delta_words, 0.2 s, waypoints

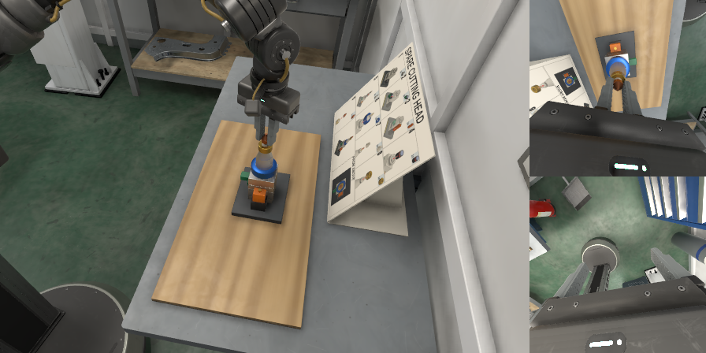R -354 412 -127, 0 100 0, -35 0 -94, 110. L 26 507 556, 0 100 0, -84 0 54, 17. Camera 719, 3 75 66, 100 -5 0

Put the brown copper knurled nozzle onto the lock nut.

R right 0 L away 1 open 12
